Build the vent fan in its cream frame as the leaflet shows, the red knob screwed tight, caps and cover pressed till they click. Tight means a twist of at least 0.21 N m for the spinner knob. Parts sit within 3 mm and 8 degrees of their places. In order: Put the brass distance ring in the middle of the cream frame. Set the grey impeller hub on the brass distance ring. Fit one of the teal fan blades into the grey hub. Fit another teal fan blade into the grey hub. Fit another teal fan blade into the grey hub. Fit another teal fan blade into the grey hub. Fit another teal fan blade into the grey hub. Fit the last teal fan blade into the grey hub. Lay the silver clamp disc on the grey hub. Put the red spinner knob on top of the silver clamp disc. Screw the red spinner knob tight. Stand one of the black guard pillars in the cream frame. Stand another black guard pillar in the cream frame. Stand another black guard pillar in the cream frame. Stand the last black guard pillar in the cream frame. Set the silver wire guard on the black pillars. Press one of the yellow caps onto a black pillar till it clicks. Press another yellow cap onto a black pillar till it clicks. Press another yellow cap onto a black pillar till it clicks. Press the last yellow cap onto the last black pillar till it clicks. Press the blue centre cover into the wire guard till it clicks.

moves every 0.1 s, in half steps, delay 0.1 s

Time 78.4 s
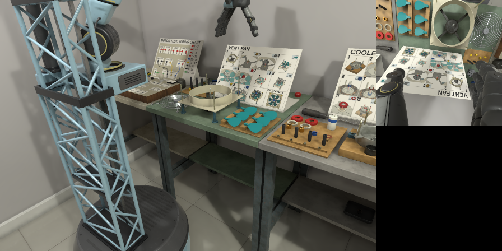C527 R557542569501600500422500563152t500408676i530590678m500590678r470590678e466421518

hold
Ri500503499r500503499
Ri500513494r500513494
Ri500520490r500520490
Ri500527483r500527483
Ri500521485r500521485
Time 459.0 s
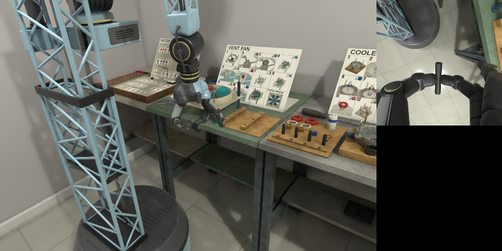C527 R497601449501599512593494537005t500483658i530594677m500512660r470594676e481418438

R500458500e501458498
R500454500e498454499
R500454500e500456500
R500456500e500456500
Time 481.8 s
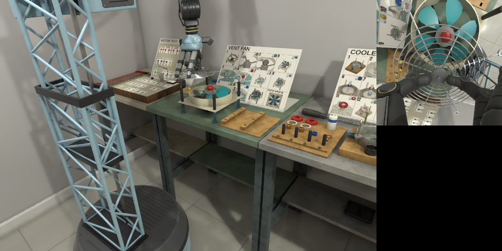C527 R506583562500600500456500410028t500472658i530626655m500524660r470625657e492402588

R582510443500494500500e561510429
R555520462e544522458
R527530481e525534493
R507524495
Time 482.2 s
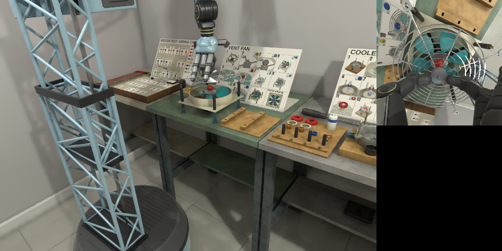C527 R521586551500600500460500408028t500472658i530626655m500524660r470625657e504404574

R502512501
hold
hold
R498500499501498498500
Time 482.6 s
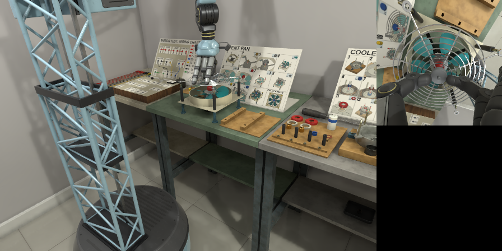C527 R522589550500600500460500409028t500472658i530626655m500524660r470625657e506408575

R499504497
R499504497501498498500
R503504499
hold
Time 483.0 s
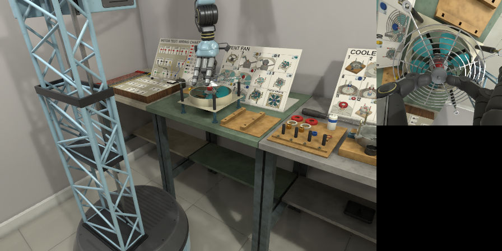C527 R521590550501600501461501408028t500472658i530626655m500524660r470625657e505409577

R500500500
hold
hold
R500502500
hold
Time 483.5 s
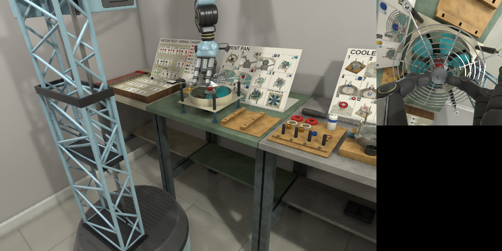C527 R522590550501600500461501408028t500472658i530626655m500524660r470625657e505410578

R499504502502502501500
R499504502
R500504500500500500500
R500504500
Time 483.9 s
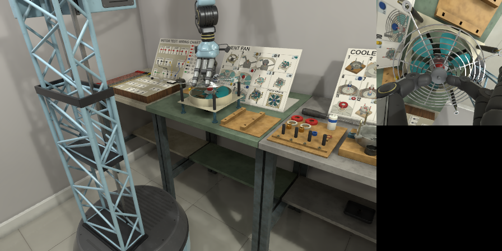C527 R521591550501600501460501408028t500472658i530626655m500524660r470625657e506410578

R500506500
R500508500
R501510498
R498512499
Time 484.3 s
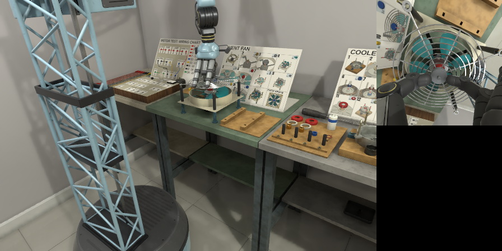C527 R522592550501600501461501408028t500472658i530626655m500524660r470625657e506412579

R498510499
R500508500
R500506500
hold
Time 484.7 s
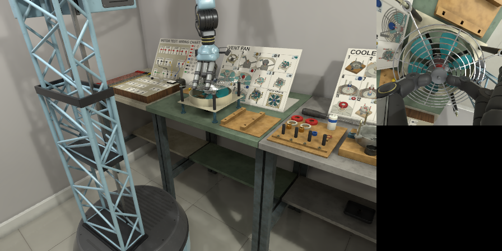C527 R522594550501600501461501408028t500472658i530626655m500524660r470625657e506415580

R500500500
hold
Rt500503499i500498502m500497499r500499500
Rt500506497i500494505m500491496r500497503
Rt500510496i500493506m500486494r500494505
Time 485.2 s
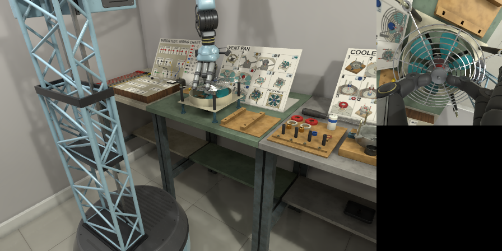C527 R522595550501600501461501408028t500472658i530626656m500524660r470624658e506415580

Rt500512495i500493506m500483492r500493506
R500498500i500492506r500492506
R499484502500498500500i500492506r500494505
R497468505500494500500i500492506m500483492r500495503
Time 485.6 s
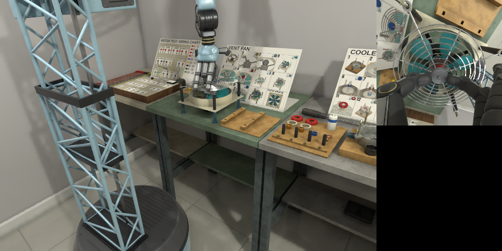C527 R522595550501600501461501408028t500473659i530617663m500524660r470614666e506415580

R493466526500474500500t500511495i500492505m500484493r500496503
R484476549500452500500t500510495i500492505m500485493
R477490579502430501500i500492505m500484492
R473500588500416500500t500496503i500516489m500509505r500514490
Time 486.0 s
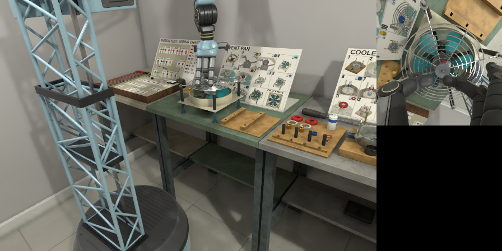C527 R520589555501600501477501403009t500480655i530607670m500513655r470607671e501409583

R471502589500410500500i500516489
R471498589500410500500i500514489
R467498592500410500500i500507493m500504501
R462504593500410500500r500505496
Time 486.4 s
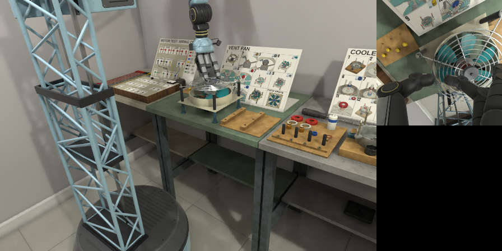C527 R515589571500600501530501405018t500478658i530619662m500520660r470617663e488410597

R455514592500412500500t500499500r500505496
R451522592500412500500i500501500r500505496
R451538592500412500500
R455554589500412500500i500500501
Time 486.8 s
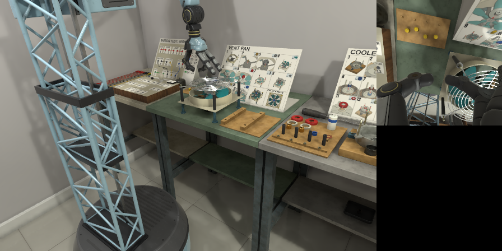C527 R506591592500600500586500449022t500476658i530625656m500522660r470623659e475412609

R467572583500416500500
R485584572500422500500e472584546
R513590555503434499500i500501499e492594535
R534590542503446499500
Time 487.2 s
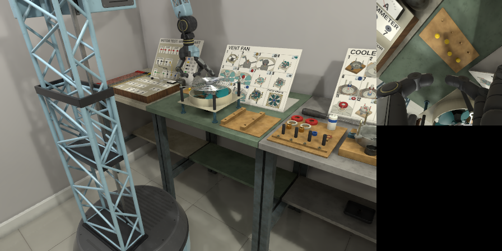C527 R499605609500600499600501507022t500476658i530623658m500522660r470625657e466425620

R545572525503464499500
R541550514503480499500
R527522506501492498500
hold
